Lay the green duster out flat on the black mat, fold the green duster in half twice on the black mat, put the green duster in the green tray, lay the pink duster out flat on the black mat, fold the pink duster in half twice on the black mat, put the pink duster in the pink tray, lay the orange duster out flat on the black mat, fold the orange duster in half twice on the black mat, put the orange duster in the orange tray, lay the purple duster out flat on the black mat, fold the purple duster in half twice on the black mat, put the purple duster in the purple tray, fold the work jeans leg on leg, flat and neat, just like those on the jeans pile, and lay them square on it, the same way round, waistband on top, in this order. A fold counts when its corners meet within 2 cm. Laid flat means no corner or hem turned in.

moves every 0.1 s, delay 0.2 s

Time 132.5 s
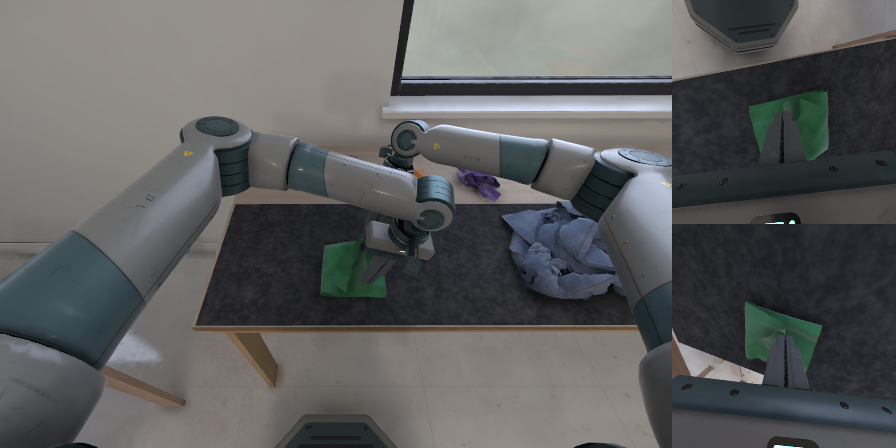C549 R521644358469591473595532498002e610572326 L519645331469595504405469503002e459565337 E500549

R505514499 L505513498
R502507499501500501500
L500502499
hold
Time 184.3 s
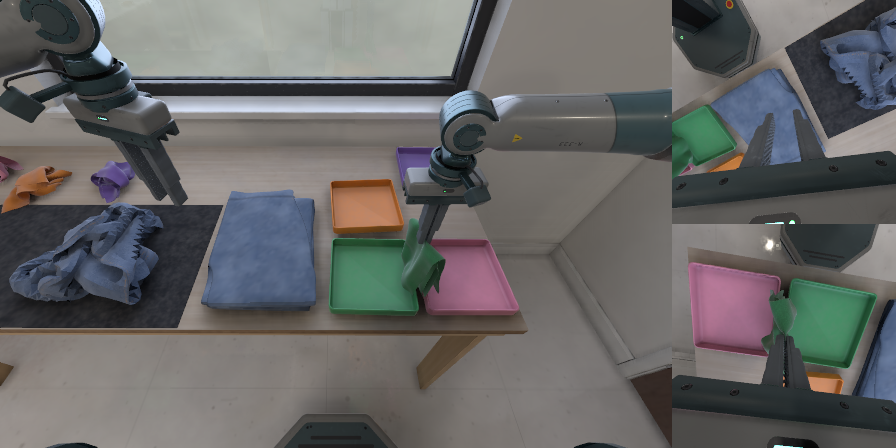C549 R544621342501600499400501499003e626543319 L427586337500600500406500533030e355534295 E500549

R474515499500500497500
R476517499500500495500
R477519499501500493500
R478519499501500492500
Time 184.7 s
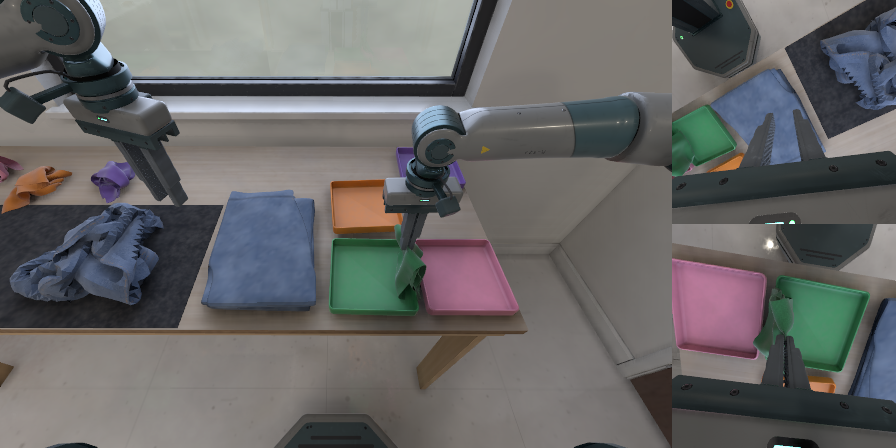C549 R536626342504600499400504499003e617546325 L427586337500600500406500533030e356534295 E500549

R479520499501500491500e458505522
R481520499500500491500
R482520499500500492500
R483521499500500492500
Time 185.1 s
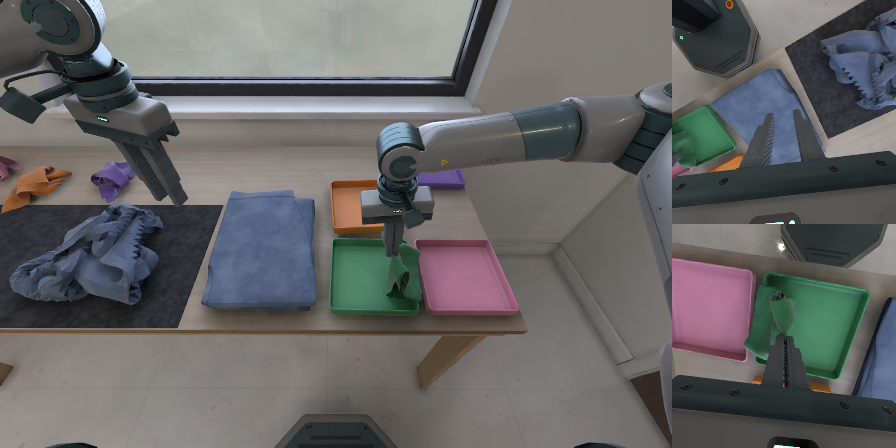C549 R529633341513599500401513499003e604547332 L427586337500600500406500533030e356534295 E500549

R482521498501500492500
R481521498501500492500
R480521498501500492500
R480521499500500492500
